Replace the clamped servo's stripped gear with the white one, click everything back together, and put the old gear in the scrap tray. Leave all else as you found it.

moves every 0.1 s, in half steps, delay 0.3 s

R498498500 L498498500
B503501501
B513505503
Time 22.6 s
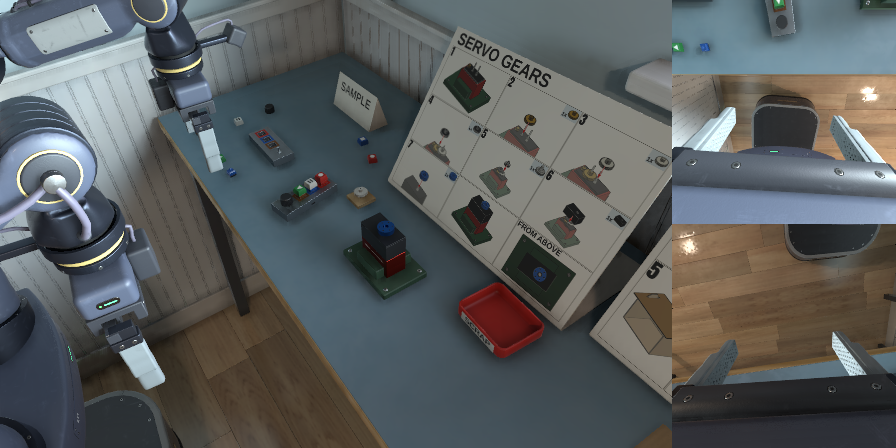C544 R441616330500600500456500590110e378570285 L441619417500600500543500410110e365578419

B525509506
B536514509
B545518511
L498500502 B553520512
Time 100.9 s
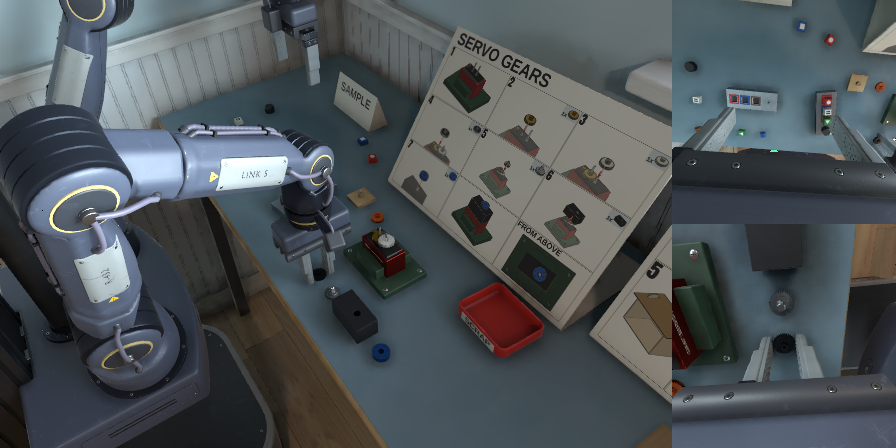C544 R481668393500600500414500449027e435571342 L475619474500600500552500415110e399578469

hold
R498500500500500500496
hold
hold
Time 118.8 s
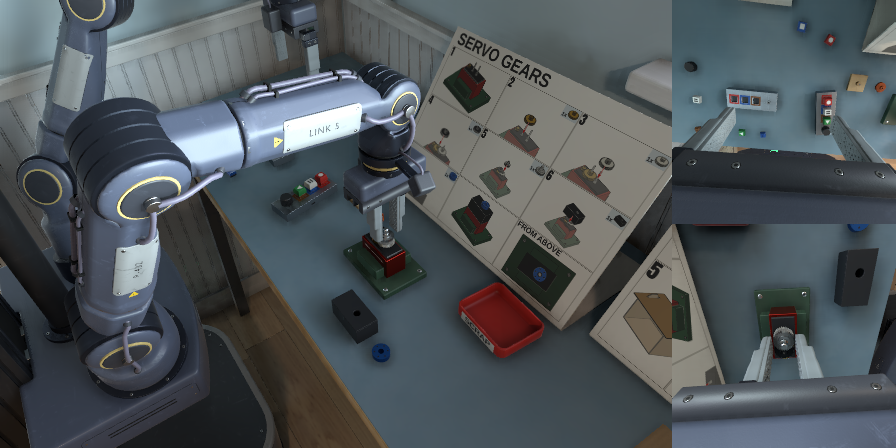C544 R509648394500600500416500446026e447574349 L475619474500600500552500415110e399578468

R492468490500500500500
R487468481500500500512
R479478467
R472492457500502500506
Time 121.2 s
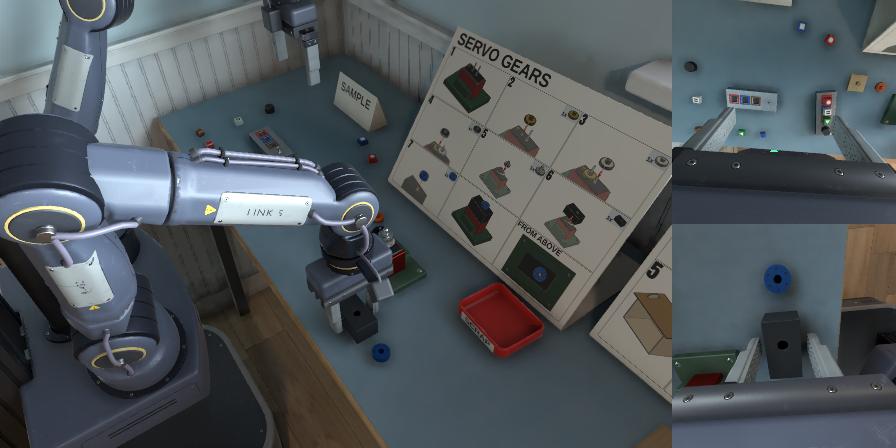C544 R495666369500600500414500449052e432571339 L475619474500600500552500415110e399578469

hold
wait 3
R498498500500500498460
R498498500500500498460
R498498500500500500490
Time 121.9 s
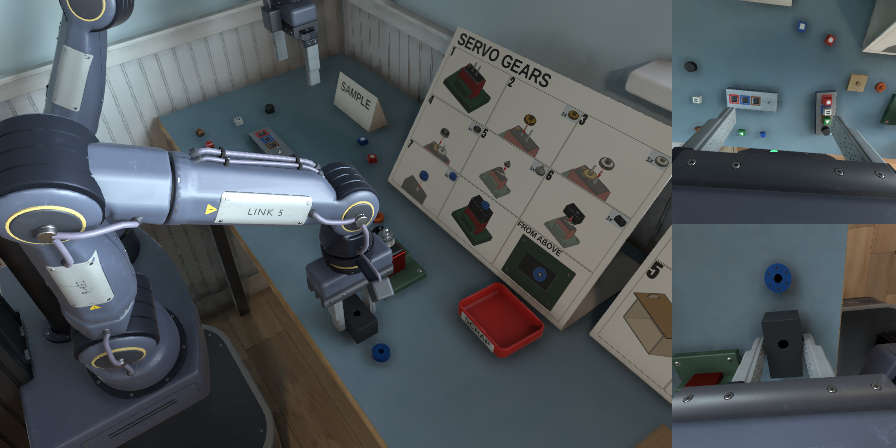C544 R495666369500600500414500449042e432571339 L475619474500600500552500415110e399578469

R500498500500500500490
R500498500500500500490
R498498500
hold
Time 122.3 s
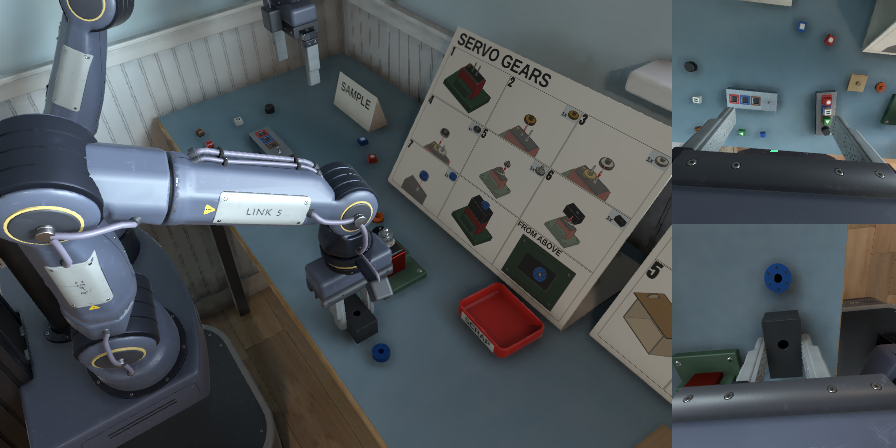C544 R495666369501600500414500449036e431571339 L475619474500600500552500415110e399578469

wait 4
R498494500
R498488500
R498480500
R498472500
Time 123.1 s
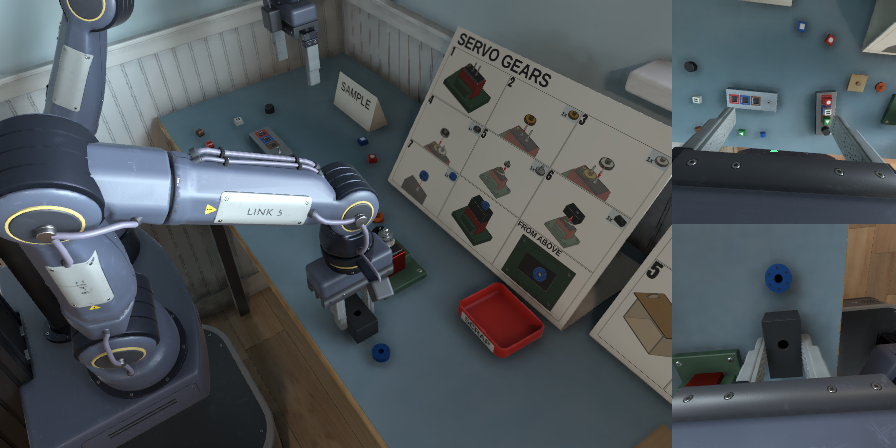C544 R495665369500600500414500449036e431571339 L475619474500600500552500415110e399578469

R498462502
R498454502
R498444500
R498442500
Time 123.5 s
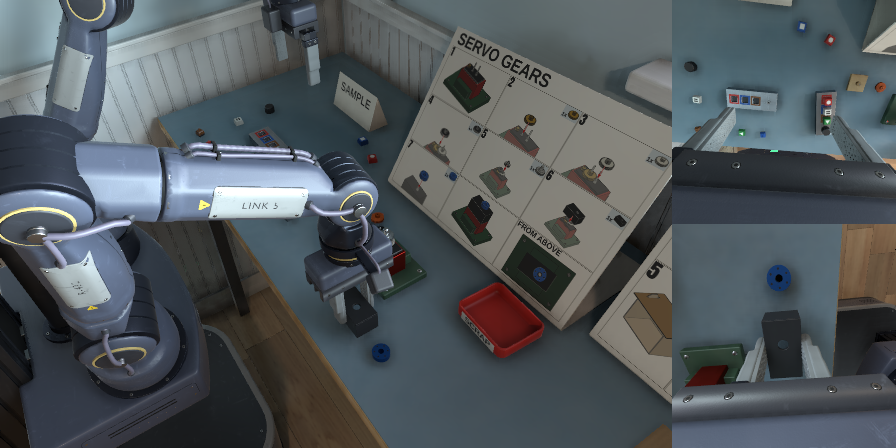C544 R495660369501600500414501449036e429570338 L475619474500600500552500415110e399578469

R502440510
R507440520
R514448535
R522458547
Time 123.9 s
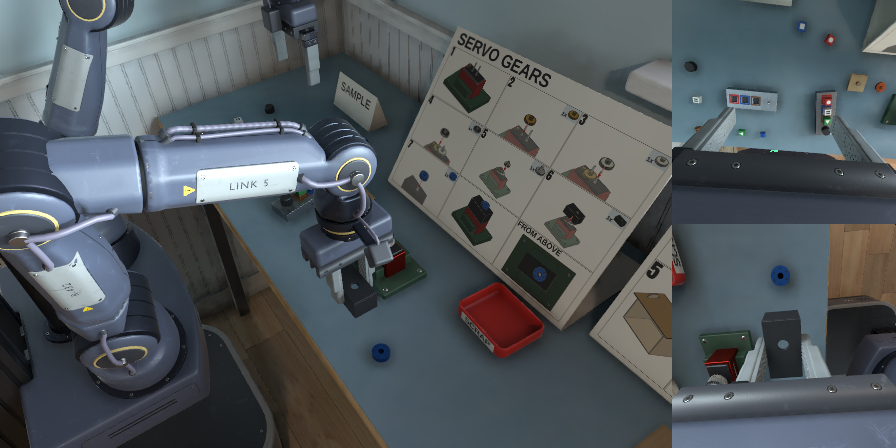C544 R495649369501600500414501449036e426570337 L475619474500600500552500415110e399578469

R526472555
R527482559
R525492559
R522498553
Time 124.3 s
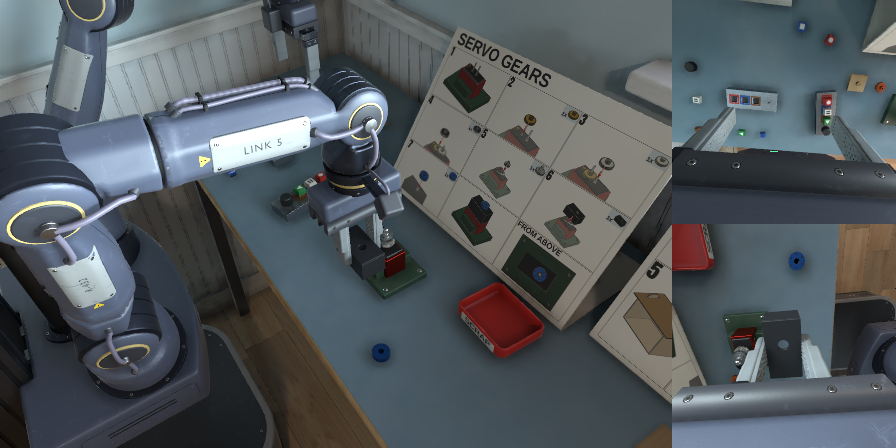C544 R500638379500600500414500449036e432571340 L475619474500600500552500415110e399578468

R520500547
R518502543
R511508532
R507514518
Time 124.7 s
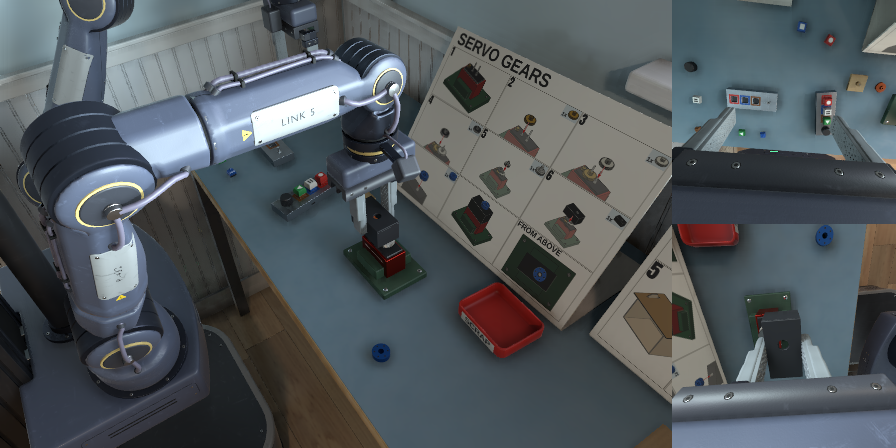C544 R505637391500600500414500449036e441572346 L475619474500600500552500415110e399578468

R502514508
R500512502
hold
hold
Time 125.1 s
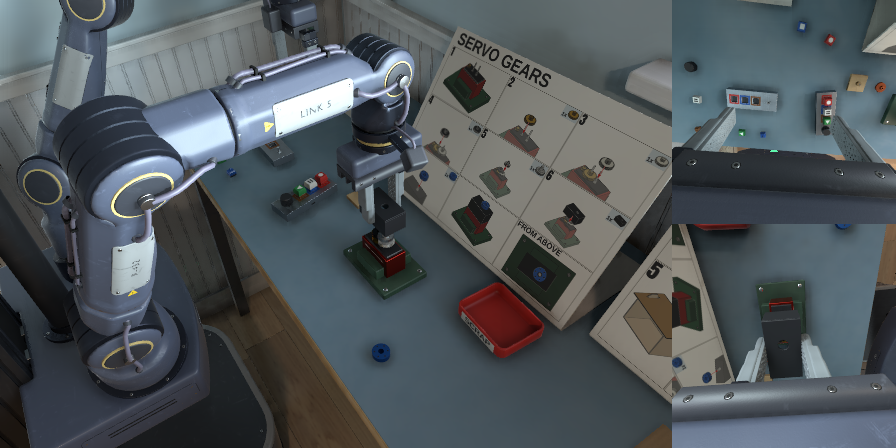C544 R507640396500600500414500449036e445573349 L475619474500600500552500415110e399578468

hold
R498500500
R496502500
R496506502
R498508502
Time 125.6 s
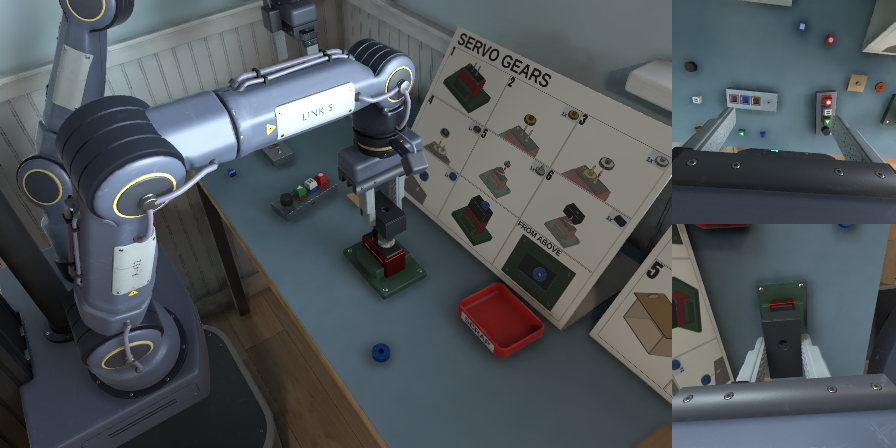C544 R508641396501600500414500449036e445573349 L475619474500600500552500415110e399578469

R498510500
R498510500
R498508500
R498508500
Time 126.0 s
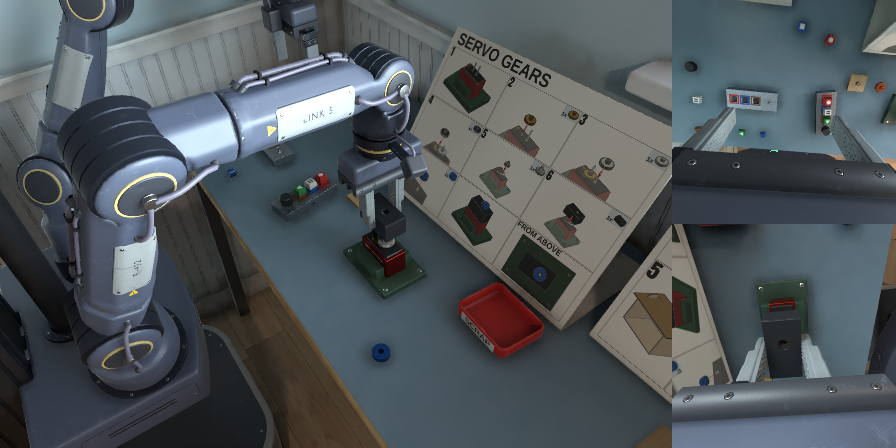C544 R507643396500600500414500449036e446573349 L475619474500600500552500415110e399578468

R498508500
R498510500
R498510500
R498508500
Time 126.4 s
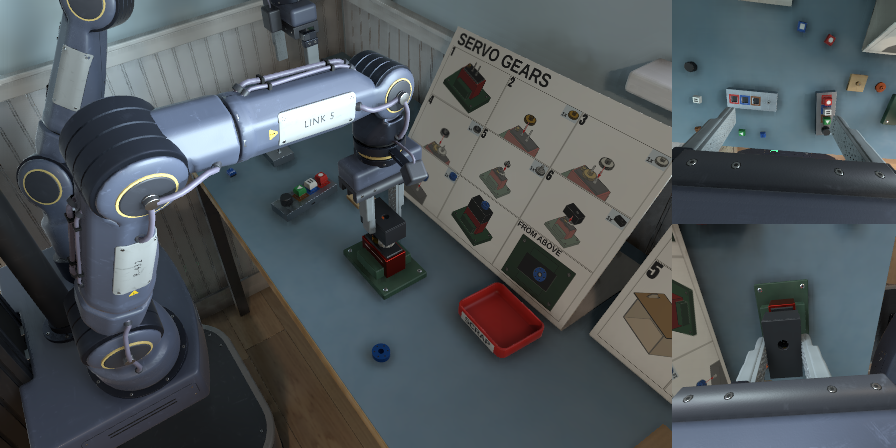C544 R507645396501600500414500449036e446574349 L475619474500600500552500415110e399578468

R498508500
R498508500
R498506500
R498504500
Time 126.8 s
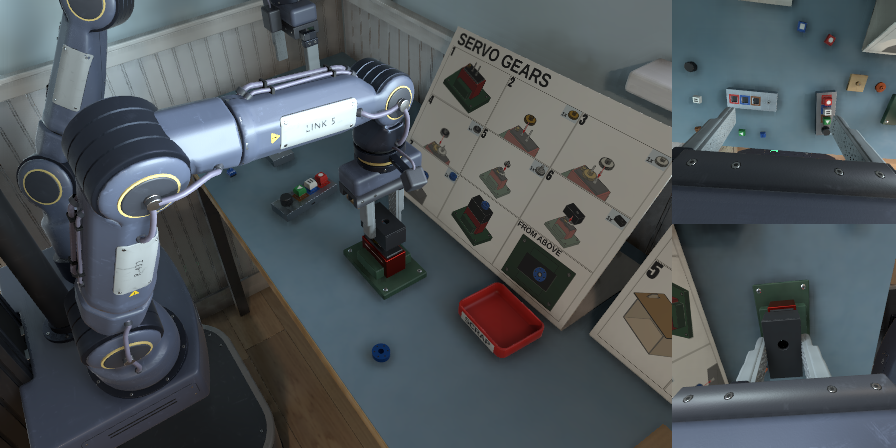C544 R507647396501600500414500449036e446574349 L475619474500600500552500415110e399578468

R498502500
hold
hold
hold
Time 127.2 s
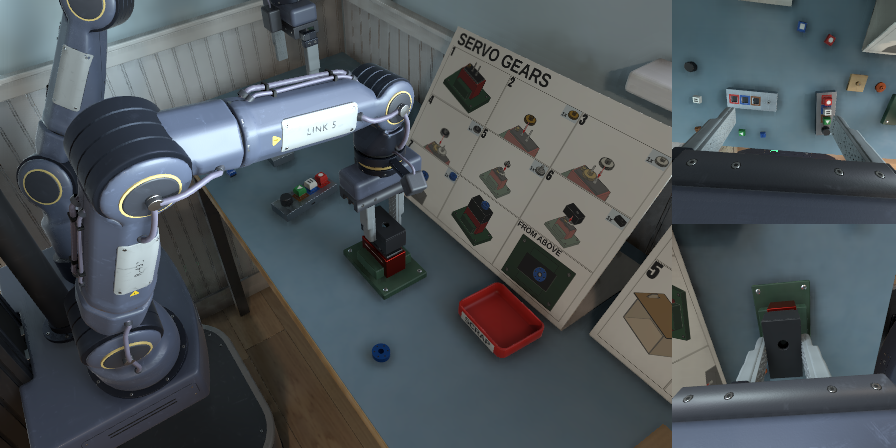C544 R507649396500600500414500449036e447574349 L475619474500600500552500415110e399578468

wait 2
R498500500
R498502500
R498502500
R498502500
R498502500
R498502500
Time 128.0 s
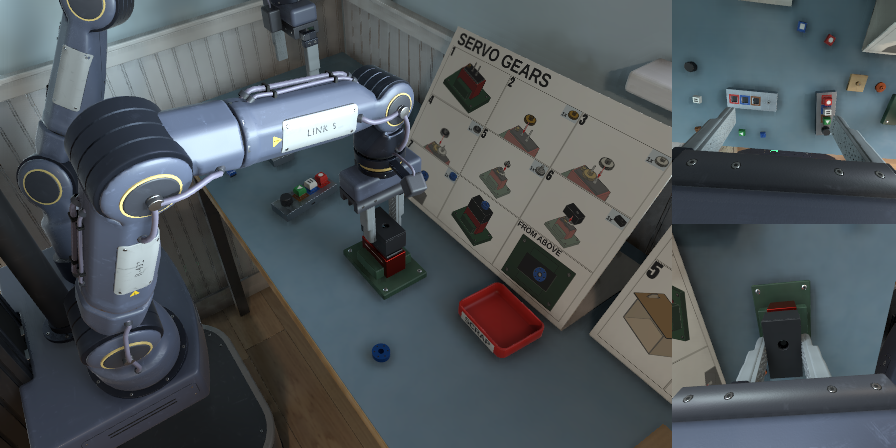C544 R508650396501600500414500449036e447574349 L475619474500600500552500415110e399578468

R496502500
R496502500
R498500500
R498502500
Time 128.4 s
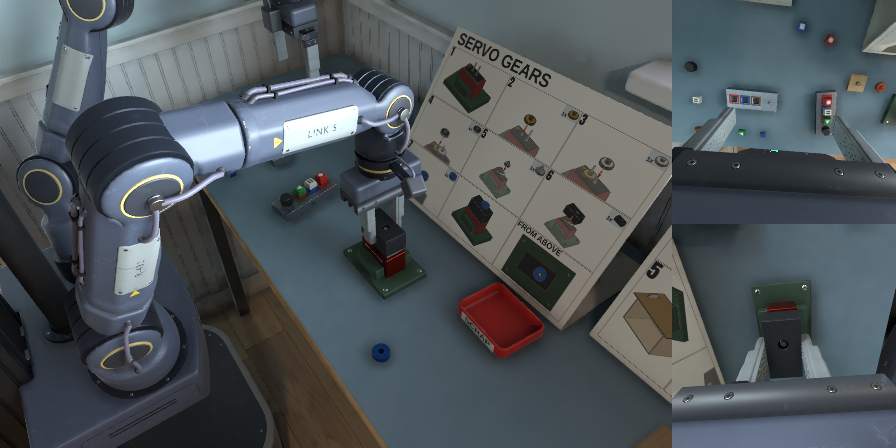C544 R507651396500600500414500449036e447574349 L475619474500600500552500415110e399578468

hold
R498502498
hold
R498502500
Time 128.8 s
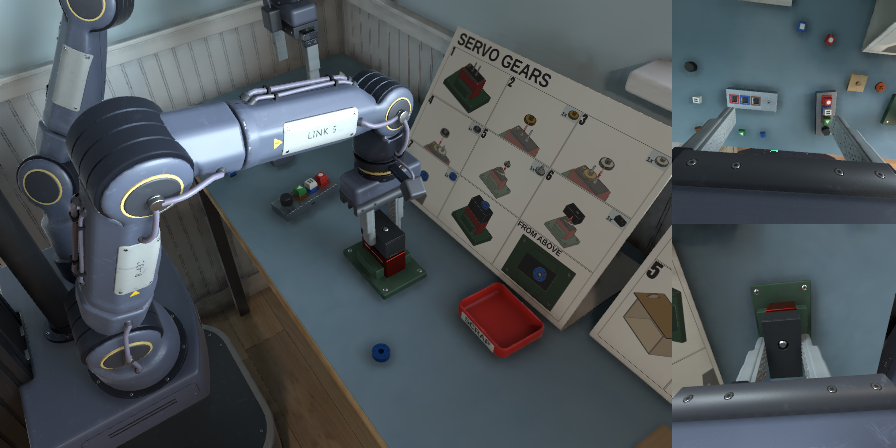C544 R507651396501600500414500449036e447574349 L475619474500600500552500415110e399578468

hold
R498502500
R498502500
R498502500
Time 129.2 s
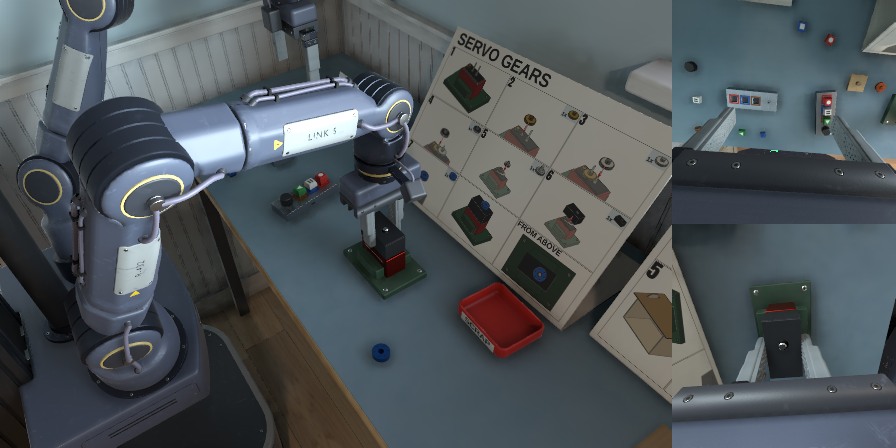C544 R507652396501600500414500449036e447574349 L475619474500600500552500415110e399578468

R498502500
R498502500
R498504500
R498506500
R498498500
hold
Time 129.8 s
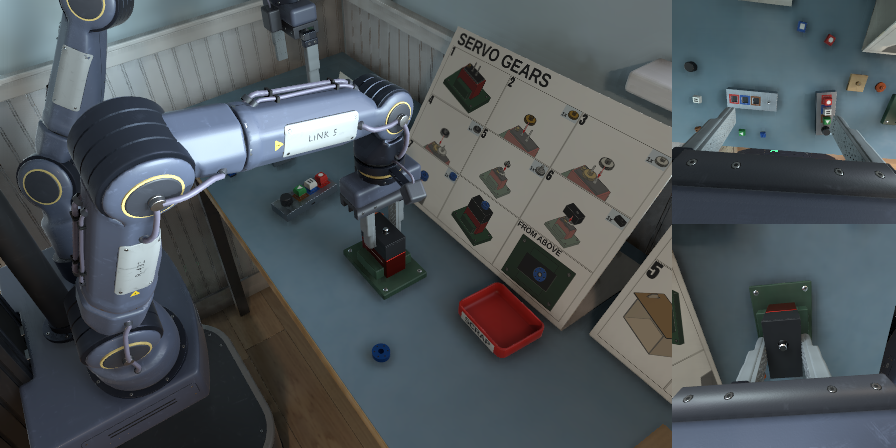C544 R507653396501600500414501449036e447574350 L475619474500600500552500415110e399578468

hold
hold
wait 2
R498498500
R498502500
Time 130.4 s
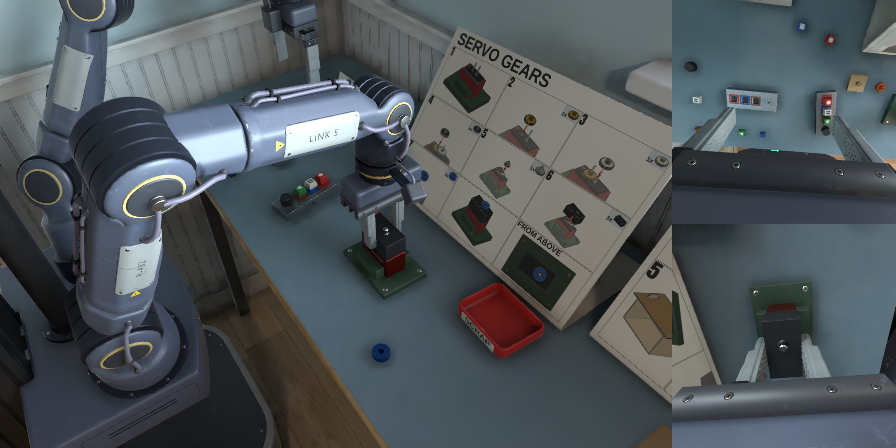C544 R507653396500600500414500449036e447574350 L475619474500600500552500415110e399578468

hold
R498504500
R498506500
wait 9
R498504500
hold
R498502500
R498500500
hold
hold
hold
hold
hold
hold
hold
hold
R498498500
hold
R498496500
R498494500
hold
hold
hold
hold
hold
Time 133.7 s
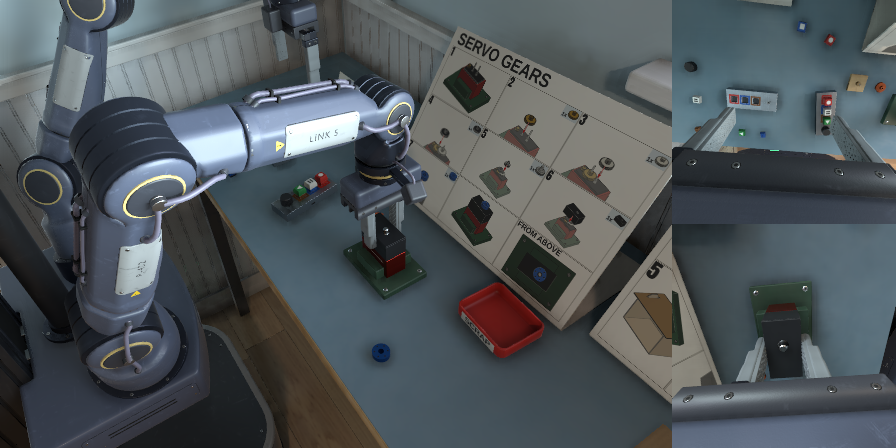C544 R507653396500600500414500449036e447574350 L475619474500600500552500415110e399578468

hold
hold
R498498500
hold
hold
hold
R498498500500500500515
R498498500500500500514
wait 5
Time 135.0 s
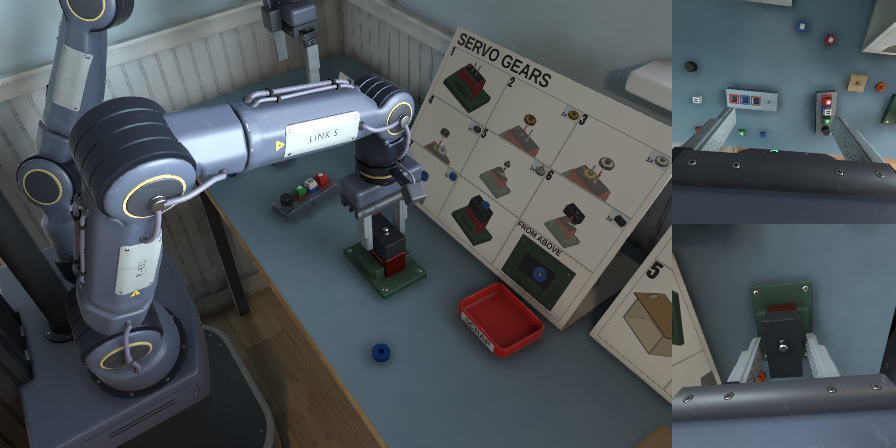C544 R508653396500600500414500449050e447574350 L475619474500600500552500415110e399578468

hold
R498492500
R498486500
R498476500
R498468500
R498458498
R496454494
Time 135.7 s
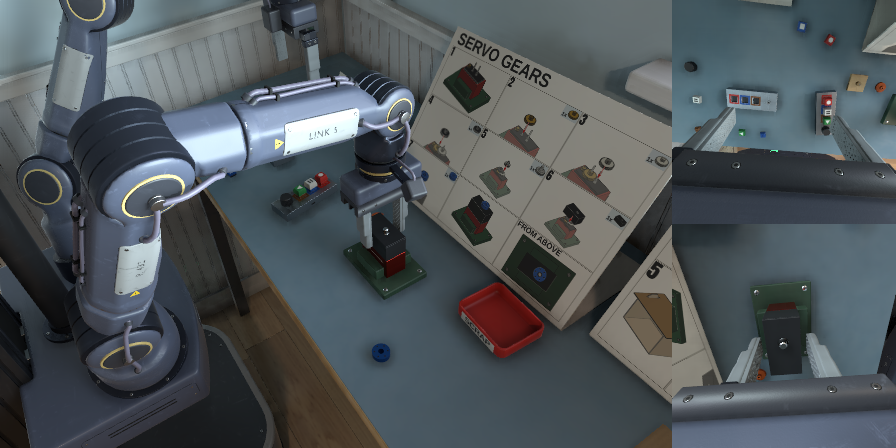C544 R508650396500600500414500449050e447574349 L475619474500600500552500415110e399578468

R495456476
R492464456
R489478436
R487492425500500500497
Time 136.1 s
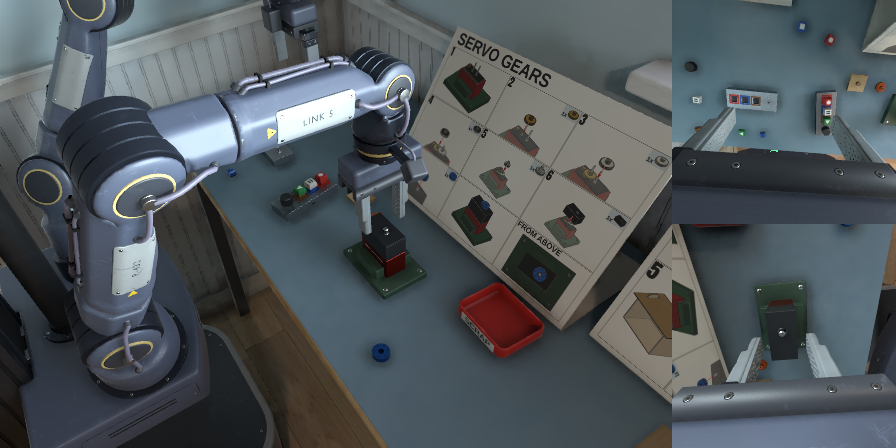C544 R507641394500600500414500449050e444573348 L475619474500600500552500415110e399578468

R487504421
R487514421
R489528424498500500500
R493540430498500500494
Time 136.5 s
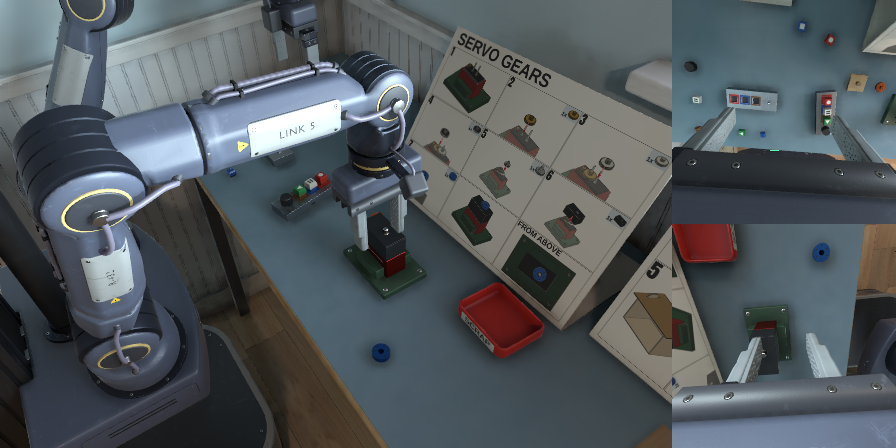C544 R505639378500600500414501449050e436571342 L475619474500600500552500415110e399578468

R495546436
R495548440500500500497
R496548450
R496550458
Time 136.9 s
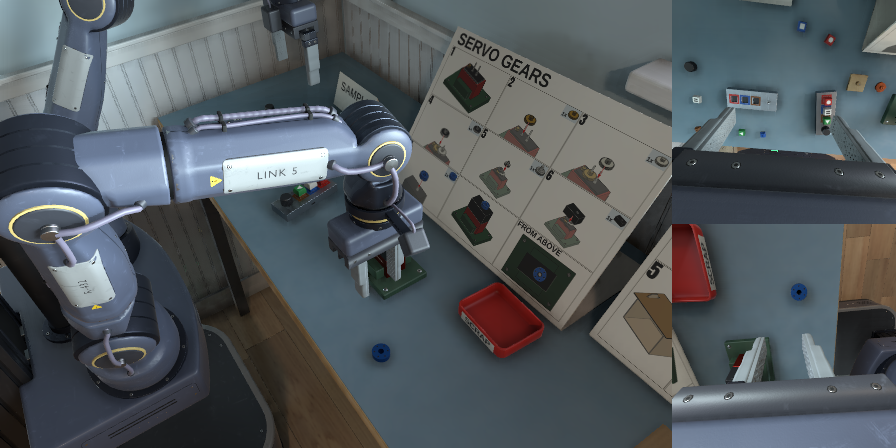C544 R504647363500600500414500449041e431571339 L475619474500600500552500415110e399578469

R497550476
R497548488
R498540498
R498532500
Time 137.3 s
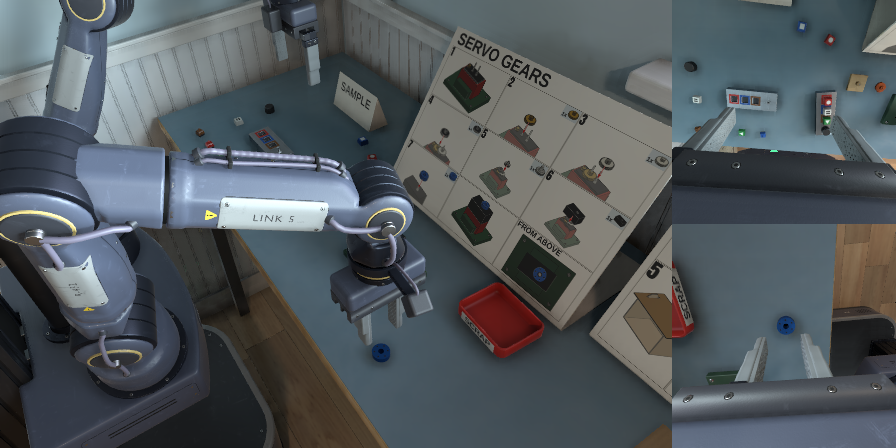C544 R504659354500600500414500449038e432571339 L475619474500600500552500415110e399578469

R498522500
R498512500
R498504500
hold
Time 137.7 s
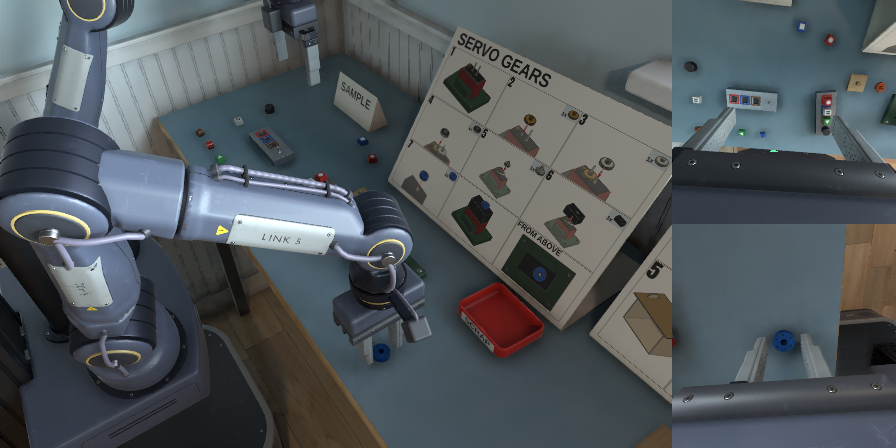C544 R504666353500600500414500449038e435572339 L475619474500600500552500415110e399578469

hold
R498498502500500498494
R498500502500500500462
R498500500500500500500
hold
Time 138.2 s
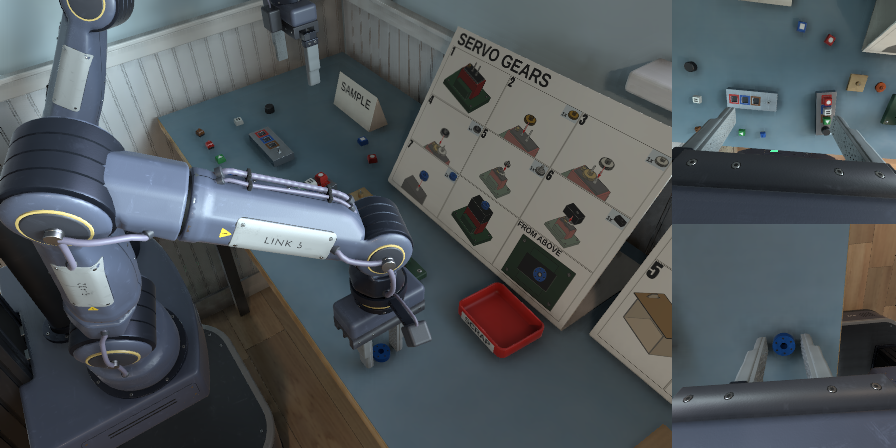C544 R504667353500600500414500449038e435572339 L475619474500600500552500415110e399578469

hold
hold
hold
hold
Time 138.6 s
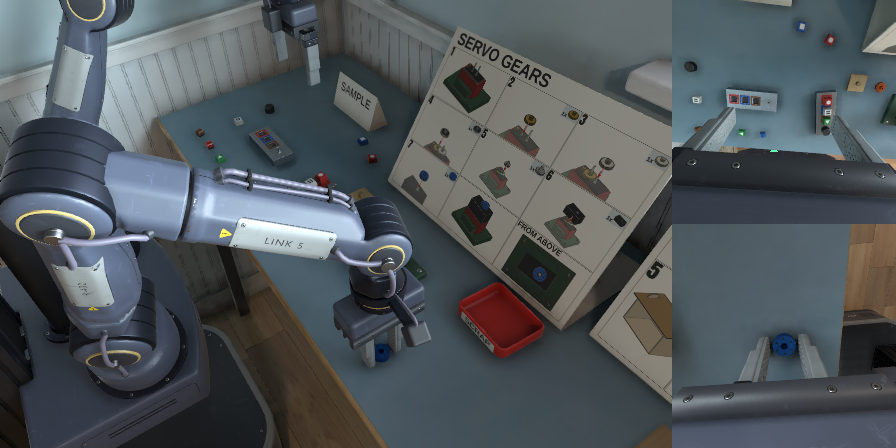C544 R504667353500600500414500449024e436572339 L475619474500600500552500415110e399578469

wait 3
R498494500
R498490502
R498480502
R496472500
R498464500
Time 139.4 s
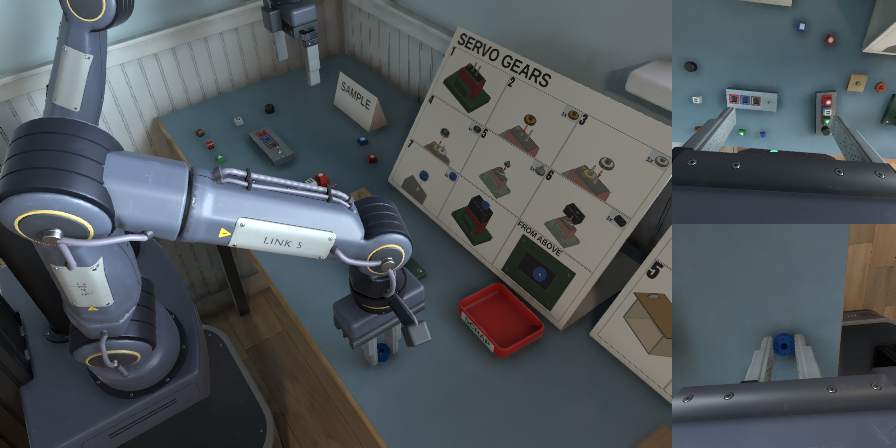C544 R504667353501600500414500449024e435572339 L475619474500600500552500415110e399578469

R498456502
R498448506
R501444512
R501446526
